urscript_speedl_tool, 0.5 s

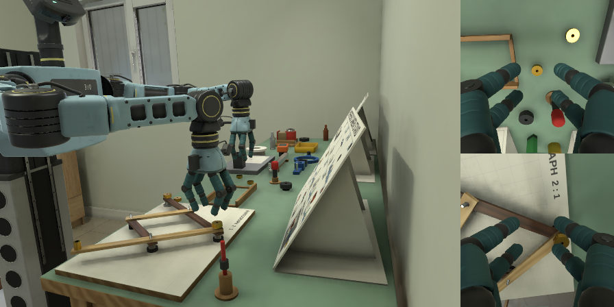R -60 259 708, 0 100 0, 83 0 -55, 37, tips 19 -27 131, 19 26 131, -19 26 131, -19 -26 131. L 31 234 1117, -1 100 0, 42 0 91, 36, tips 19 26 131, 19 -26 131, -19 -26 131, -19 26 131. Base. Camera 326, -1 20 98, 100 5 0

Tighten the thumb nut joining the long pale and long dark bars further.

speedl(in_tool([-0.012, 0.027, 0.010, -0.01, 0.00, -0.73]), a=5) # right
rq_move(171) # right
set_thumb([0.000, 0.000, 0.000]) # right
set_index([0.000, 0.000, 0.000]) # right
set_middle([0.000, 0.000, 0.000]) # right
set_ring([0.000, 0.000, 0.000]) # right
speedl(in_tool([0.000, 0.000, 0.000, 0.00, 0.00, 0.00]), a=5) # left
rq_move(174) # left
set_thumb([0.000, 0.000, 0.000]) # left
set_index([0.000, 0.000, 0.000]) # left
set_middle([0.000, 0.000, 0.000]) # left
set_ring([0.000, 0.000, 0.000]) # left
set_base([0.000, 0.000, 0.000])
